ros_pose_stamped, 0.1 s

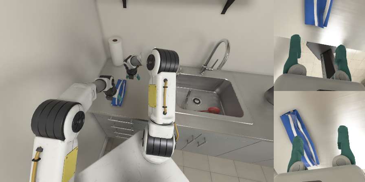R 519 -370 1042, 23 -22 -95, -70 -71 -1, 72. L 437 -172 1041, 13 -14 -98, -74 -67 0, 72. Camera 6 -46 1658, 51 -35 -79, -57 -82 0
right_pose: {position: {x: 0.5189, y: -0.3702, z: 1.0423}, orientation: {x: 0.913, y: -0.375, z: 0.149, w: 0.058}}
right_gripper: {position: 0.0716}
left_pose: {position: {x: 0.4373, y: -0.1724, z: 1.0411}, orientation: {x: 0.910, y: -0.403, z: 0.087, w: 0.037}}
left_gripper: {position: 0.0720}

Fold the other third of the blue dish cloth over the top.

right_pose: {position: {x: 0.4860, y: -0.3657, z: 1.0533}, orientation: {x: 0.914, y: -0.375, z: 0.144, w: 0.057}}
left_pose: {position: {x: 0.4285, y: -0.1592, z: 1.0532}, orientation: {x: 0.910, y: -0.403, z: 0.090, w: 0.038}}
